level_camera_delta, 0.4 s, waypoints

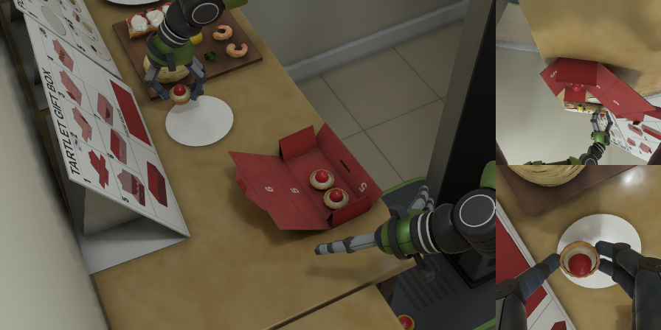R -203 950 950, 0 100 0, 99 0 13, 39, tips 0 -28 145, 12 27 146, -12 28 146. L 147 924 602, -30 70 65, -89 4 -45, 126, tips 0 103 127, 12 -102 129, -12 -101 129. Base. Camera 1014, -5 78 62, 100 7 0

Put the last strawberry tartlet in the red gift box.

R573476489500496500485t500505499i500496499m500495499 L500500500t500500500i500500500m500499499 B500500500
